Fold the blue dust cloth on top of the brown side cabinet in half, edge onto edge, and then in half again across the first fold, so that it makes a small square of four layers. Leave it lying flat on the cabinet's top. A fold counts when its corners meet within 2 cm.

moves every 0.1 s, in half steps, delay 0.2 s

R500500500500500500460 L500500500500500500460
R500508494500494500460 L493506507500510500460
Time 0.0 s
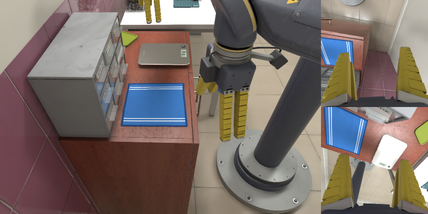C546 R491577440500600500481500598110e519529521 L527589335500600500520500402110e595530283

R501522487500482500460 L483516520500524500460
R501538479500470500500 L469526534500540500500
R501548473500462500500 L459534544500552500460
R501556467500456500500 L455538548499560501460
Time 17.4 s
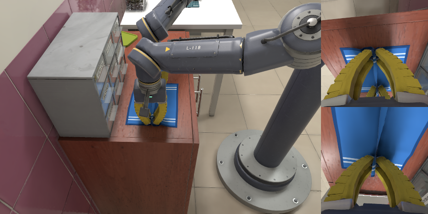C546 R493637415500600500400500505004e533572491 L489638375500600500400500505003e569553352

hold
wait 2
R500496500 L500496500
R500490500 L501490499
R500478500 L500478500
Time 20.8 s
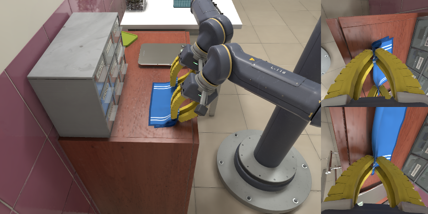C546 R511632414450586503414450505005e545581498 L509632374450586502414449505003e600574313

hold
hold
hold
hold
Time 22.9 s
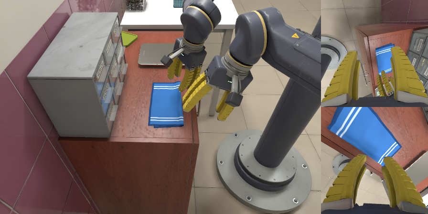C546 R513620401484598511453483587042e538579478 L526607355466594502406466505080e605558291

R486518472486554489500e510510482 L510470459500500492500
R489514477487544490500e511510486 L509474466500500492500
R493510484490532493500 L506482475499500493500
R496506493494518497500 L503490486
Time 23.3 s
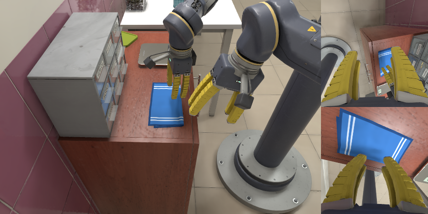C546 R510624395497600504490495599042e539581473 L528601347471596502404471505080e606551285

hold
hold
hold
R500500508 L482518513499496496460
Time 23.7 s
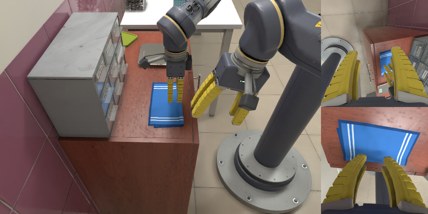C546 R509625393500600500506500600042e541582471 L529598343474597501404474505080e606548283

R501500516 L462536527500494492460
R500500523 L443556542499490487460
R501500527 L436568547497488483460
R500500531 L432578551497486483460
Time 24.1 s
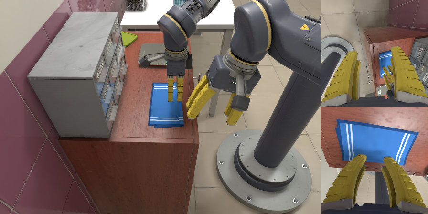C546 R509625394500600500505500600042e541582473 L525602346477597500403477503078e602549287

R501500533 L432582548497486483466
R503500528 L439588544496486484500
R501500530 L445588541496486484500
R501500524 L459578532497488489500
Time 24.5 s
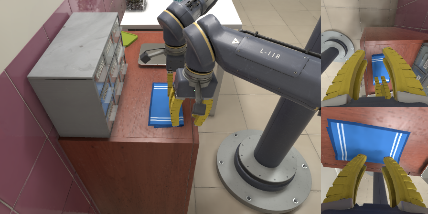C546 R510625401500600500505500600042e541581481 L510619356492600497401492493039e584555312

R501500518 L473558521497492492500
L486532508
R500500503 L493510504
hold
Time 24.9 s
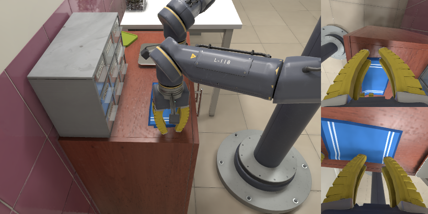C546 R510625405500600500505500600042e541581484 L503633362501600495401500486022e578557326

hold
L501506504500500500508
L501512507
L501512507
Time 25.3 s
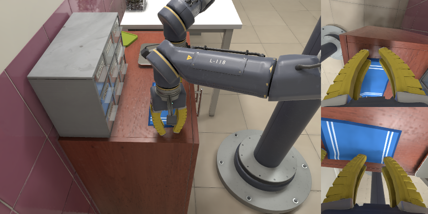C546 R510625406500600500505500600042e541581485 L502634363501600495401500486022e577557328

L501510501
R500500500 L501508499
L500506500
hold
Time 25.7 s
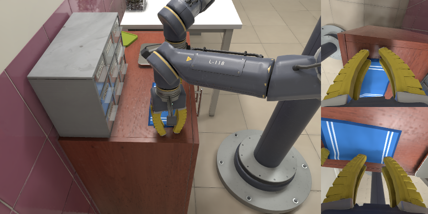C546 R510625406500600500505500600042e541581485 L502636364501600495401500486025e577558329

L500504500
hold
hold
hold
hold
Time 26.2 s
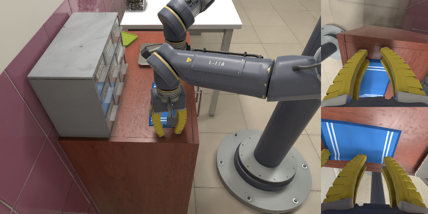C546 R510625406500600500505500600042e541581485 L502636364501600495401500486031e577558330

L503504500500498500503
L506504500500498500507
L507504501
L507504501499500501512
L506502500
L506504500500500500505
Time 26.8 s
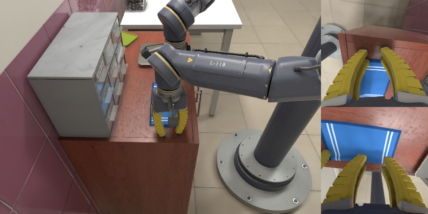C546 R510625406500600500505500600042e541581485 L503636364501600495401500485035e578559329

L507504501
L507504501500500500503
L507504501
L506504500
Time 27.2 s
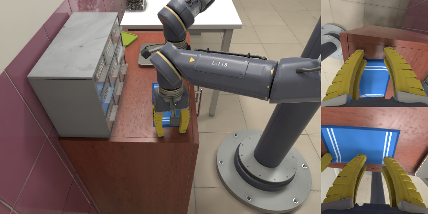C546 R510625406500600500505500600042e541581485 L504636364501600495401500485051e578559328

L506504500
hold
hold
hold
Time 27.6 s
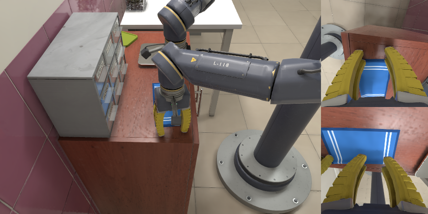C546 R510625406500600500505500600042e541581485 L505636364501600495401500485052e579559327

L501498499
L503492497
L501484493
L500480489
L500484492
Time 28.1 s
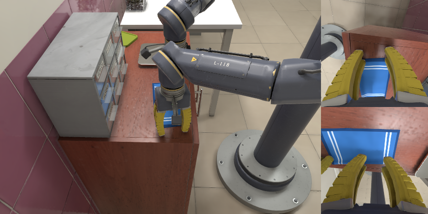C546 R510625406500600500505500600042e541581485 L505636364501600495401500485053e579559327

hold
hold
hold
L507502504497494497479
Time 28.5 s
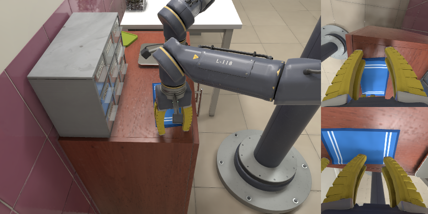C546 R510625406500600500505500600042e541581485 L505633363500600495401500485053e579558324

L514504508496488496500
L516506510496486496500
L513508507497488494500
L508510506499492496500
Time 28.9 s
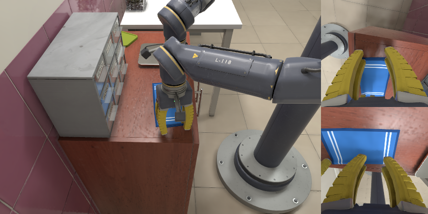C546 R510625406500600500505500600042e541581485 L507633364503600493402501480047e579558325

L503512503
L500514500
L500512500
L500508500
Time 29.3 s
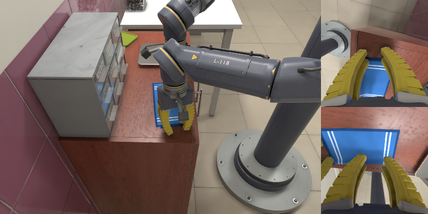C546 R510625406500600500505500600042e541581485 L509635364505600492403503475033e579559327

hold
hold
hold
L503504500500500500505
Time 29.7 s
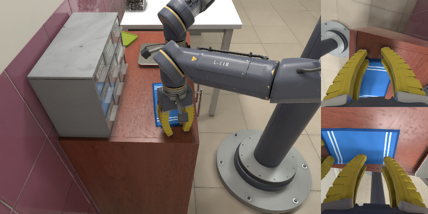C546 R510625406500600500505500600042e541581485 L508636364505600492403503475033e579559328

L506504500500500500506
L507504501
L506504500499500499510
L506502500
L506502500500500500503
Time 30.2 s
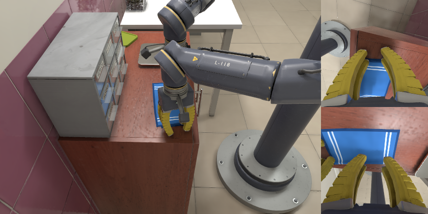C546 R510625406500600500505500600042e541581485 L509636365505600493403503475033e579560327

L506504500
L506504500
hold
hold
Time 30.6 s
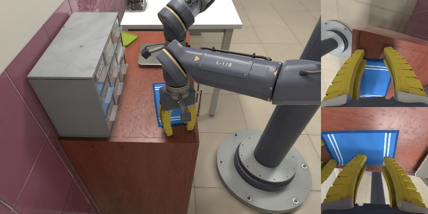C546 R510625406500600500505500600042e541581485 L510636365504600493403502475047e580560326

hold
L503492500
L503474494500502500532
L506438472500510508500
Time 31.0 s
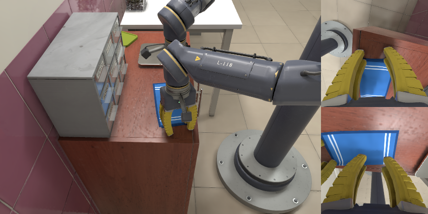C546 R510625406500600500505500600042e541581485 L510636365504600493403502475047e580560326

R500500497 L511406446503518517500
R501500487500496500500 L520394426506524523500
R503500475500492500500e503506475 L526396418506526523500
R504500462500488500500 L531404412506526523500
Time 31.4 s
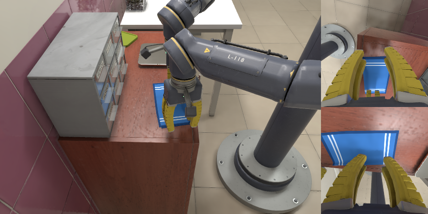C546 R510625406500600500505500600042e541581485 L512625360498600493402496481054e583556314

R504500453500486500500 L531412410504524521500
R504500459500486500500 L530432422503520517500
R503498469500490500500 L523452443504516513500
R501500484500494500500 L514476469
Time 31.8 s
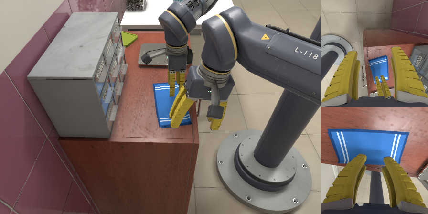C546 R510625398500600500498500600042e541582478 L518605342480598498402480499081e598549291

L504492487
hold
hold
R501530499
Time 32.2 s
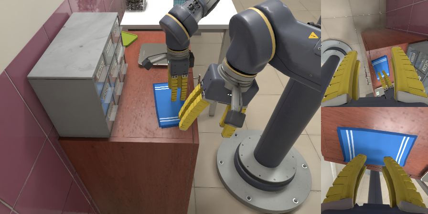C546 R511625394500600500492500600042e541581474 L521598335474597502404474505081e606547283

R500560497
R501562499e533526490
R500540497
R500520500
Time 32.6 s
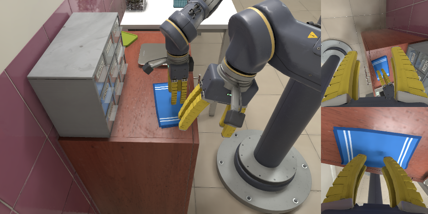C546 R511631394501600500492500600042e543584473 L521598335474597502404474505081e605547283

hold
R501504501500498500490
R501504501500498500490
R500504500500500500490
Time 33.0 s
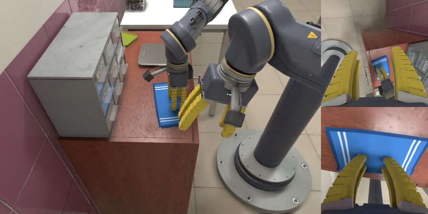C546 R511636394500600500493500600042e546586472 L521598335474597502403474505081e605547283

hold
hold
hold
hold
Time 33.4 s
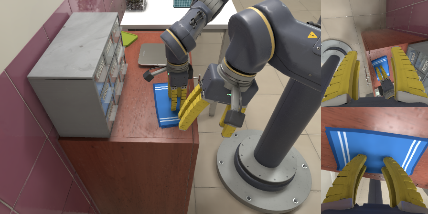C546 R511636394500600500492500600042e546586472 L521598335474597502403474505081e605547283

hold
R501504501500500500490
R501504501500500500490
R500504500500500500490
R500502500500500500490
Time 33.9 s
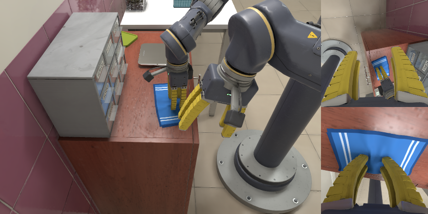C546 R511636394500600500492500600033e546586472 L521598335474597502403474505081e605547283

R500502500500500500490
hold
hold
hold
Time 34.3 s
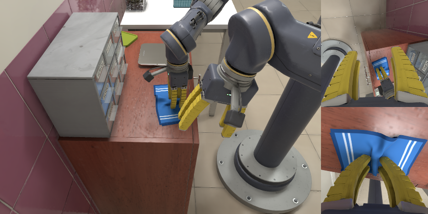C546 R511637394500600500492500600018e546586472 L521598335474597502403474505081e605547283

R500500500500500500491
R500502500500500500491
R500504500500500500495
R500504500500500500495
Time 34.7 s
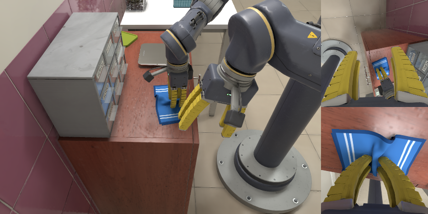C546 R511637394500600500492500600011e546586472 L521598335474597502403474505081e605547283

hold
R500502500
hold
hold
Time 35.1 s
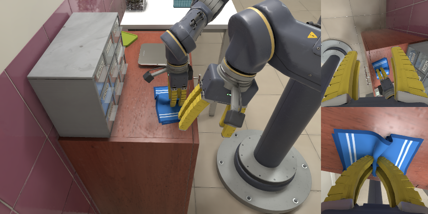C546 R511637394500600500492500600003e546586472 L521598335474597502403474505081e605547283

R500498500500500500490
R500492500
R500480497
R500468494497500500500
R497454489493500499500
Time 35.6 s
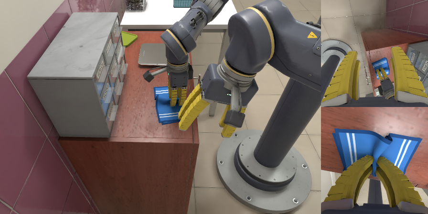C546 R511636394500600500492500600002e546586472 L521598335474597502403474505081e605547283

R496444482487500499500
R493436470484500499500
R493436462484500499500
R493442456484500499500e486488477
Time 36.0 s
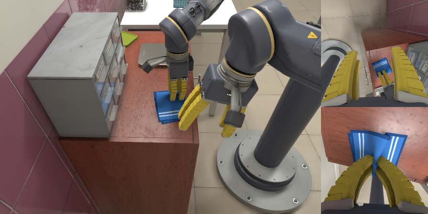C546 R510626391500600493492507599002e543584473 L521598335474597502403474505081e605547283

R493452456484500499500e493494476
R493466465487500499500e496496479
R493476473490500499500
R499488484
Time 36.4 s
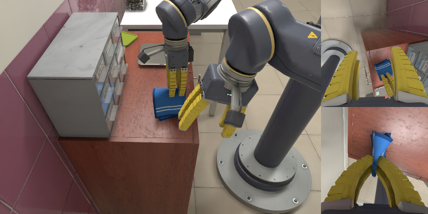C546 R509615382501598483492517598002e540581470 L521598335474597502403474505081e605547283

hold
hold
hold
R499512510487500499500
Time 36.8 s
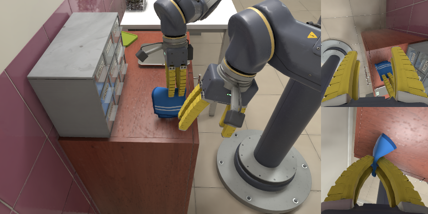C546 R508612379502598479492521598002e539580467 L521598335474597502403474505081e605547283

R497522523476500499500
R496528541470500499500
R497528548470500499500
R496538555473500499500
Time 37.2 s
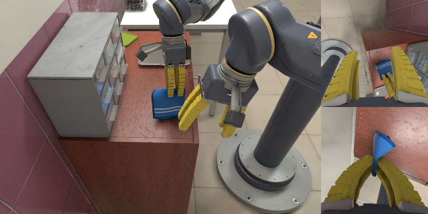C546 R508615382503595469492531595002e543584472 L521598335474597502404474505081e605547283

R496546558479500499500e559532565
R494552559484500499500
R496552558489500500500
R497544551
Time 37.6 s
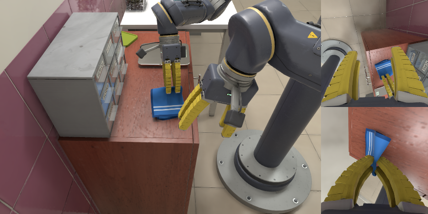C546 R507623394504588453493547588002e554590487 L521598335474597502404474505081e605547283

R499532538497500500534
R499516521
R500506508
hold
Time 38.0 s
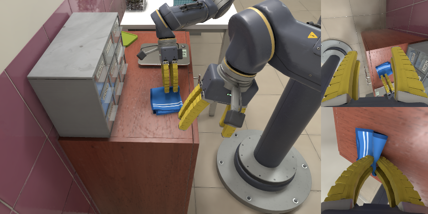C546 R506632403504586450493551586002e561593496 L521598335474597502404474505081e605547283

hold
hold
hold
hold
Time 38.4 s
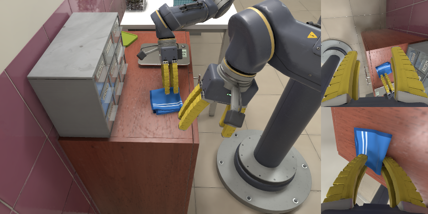C546 R506632404504586450493551586037e562593497 L521598335474597502403474505081e605547283

R499494513
R499484527503500500500
R496468541506500500500e490484533
R497452545508500500540
R499436552514500500540
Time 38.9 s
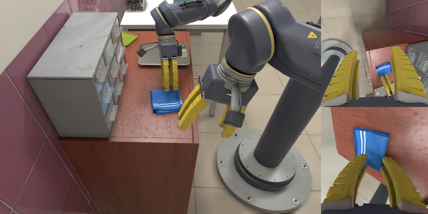C546 R506630408504587451493549587037e561592499 L521598335474597502403474505081e605547283

R503426557521500501540
R513420555524500501540
R525420551525500500540e442434544
R534420545525500500531e441430537
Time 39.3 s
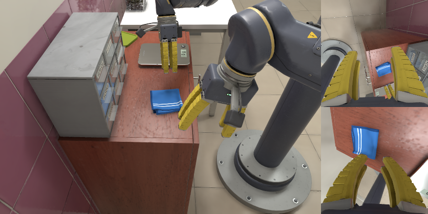C546 R507614420502593463493537592049e552581511 L521598335474597502403474505081e605547283

R541422538525498500500e438426531
R540436528523498500500
R531456520516500499500
R517478508508500497500
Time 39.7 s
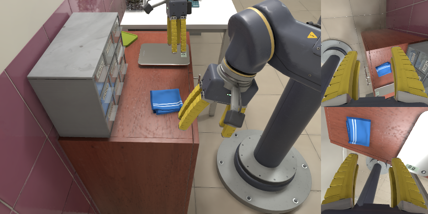C546 R514600427501597477492523597081e543571517 L521598335474597502403474505081e605547283

hold
R500498500
R500500500
hold
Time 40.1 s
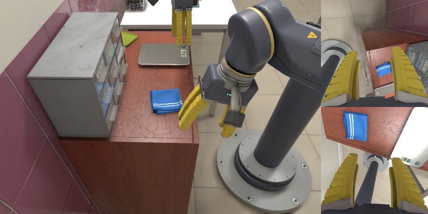C546 R517596429501598483492517598081e537563519 L521598335474597502403474505081e605547283

hold
L476516501503504503460
L448532504506510506460
L424550508508514508460
L408560510510516510500
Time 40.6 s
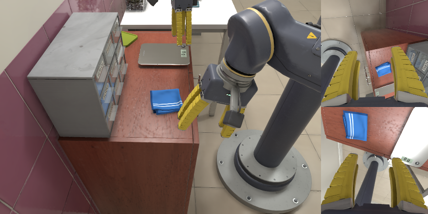C546 R517596429502598483492517598081e537563519 L519599335474596502404474506081e605547284

L404568511511516511460
L402570513513518513465
L405574515511518514500
L409576517510516513500
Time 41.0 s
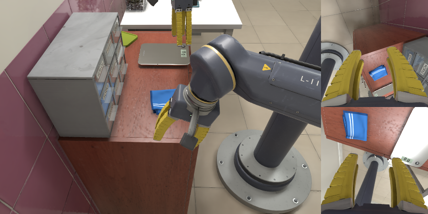C546 R517596429502598483492517598081e537563519 L502611336470595512406469514056e598554294

L421574520510514513500
L431568518508514511500
L441562517507512510500
L450554516506510508500
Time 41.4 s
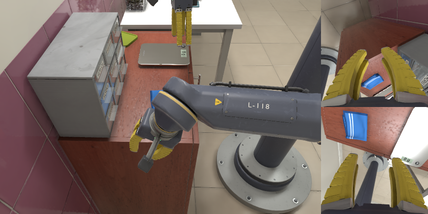C546 R517596429502598483492517598081e537563519 L483626340466591525411461522035e588559311

L467540513503506508500
L484520507
hold
L499502499499500501500
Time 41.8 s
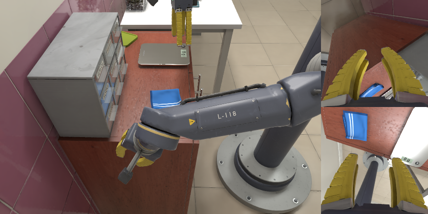C546 R517596429502598483492517598081e537563519 L473638343463587532415454527035e576557330

L499500501
hold
hold
R490518479503500500460 L504500487504498501500
